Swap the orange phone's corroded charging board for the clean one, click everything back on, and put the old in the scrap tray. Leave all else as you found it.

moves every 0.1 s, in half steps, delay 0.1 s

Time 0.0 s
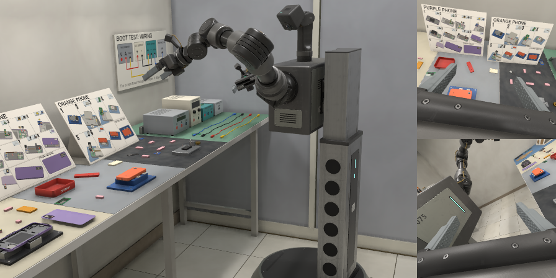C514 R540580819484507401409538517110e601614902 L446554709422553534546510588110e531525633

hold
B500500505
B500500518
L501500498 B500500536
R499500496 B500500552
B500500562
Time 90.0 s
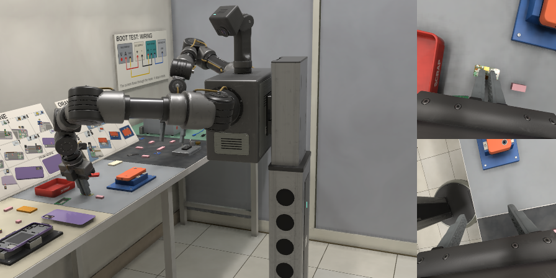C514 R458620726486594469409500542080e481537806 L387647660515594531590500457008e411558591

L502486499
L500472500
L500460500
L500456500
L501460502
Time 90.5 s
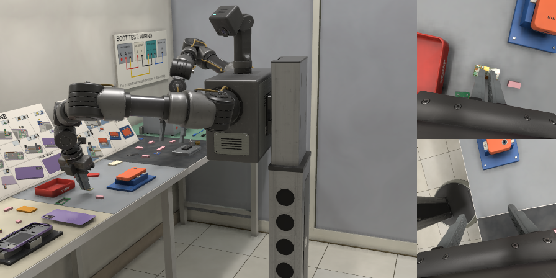C514 R458620726486594469409500542080e481537806 L387640660514594532590501457008e412554590

L500478500
L500492500
hold
hold
L491500505500494500500
L477498508500486500500
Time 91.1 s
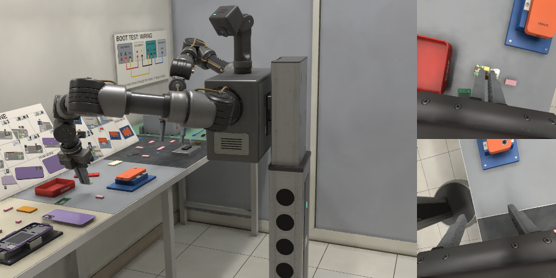C514 R458621726486594469409500542080e481537806 L387637660515594531590500457008e413552590

L459498515500478500500
L444498521500470500500
L434500524500464500500e490502538
L428500526501462502500
L426500526501460502500
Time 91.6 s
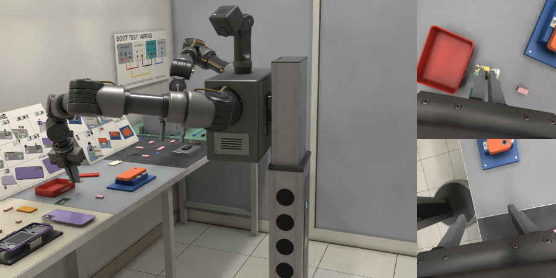C514 R458620726486594469409500542080e481537806 L374637665507594534598500480008e410553598

L428504526501460502500
L434510524501460502500
L445518519501464502500
L466528511501474502500
L488536503
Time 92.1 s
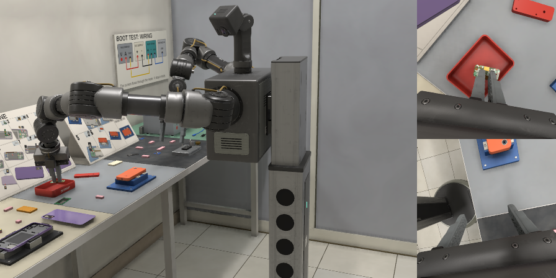C514 R458621726486594469409500542080e481537806 L358638670496594535599500511008e408557607

L498534501
L500524500500500500500
L500514500
L502508499500500500516
L502504499
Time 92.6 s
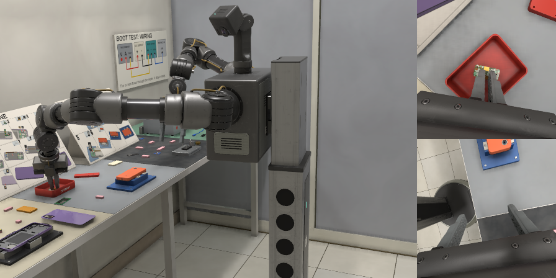C514 R458620726486594469409500542080e481537806 L356646671494594535599500516008e407562608

hold
hold
L500500500
hold
hold
L500484500
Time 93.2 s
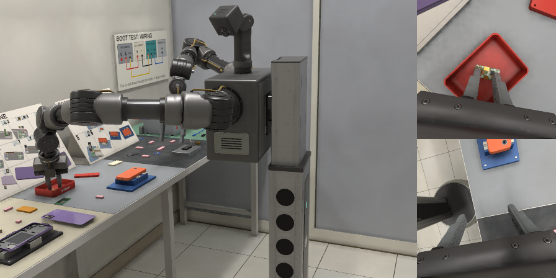C514 R458621726486594469409500542080e481537806 L357646671494594535599500516024e407562608

L502468499
L503444497500502500500
L511430493498508501536
L530422480498514501500
L551428466499518498500
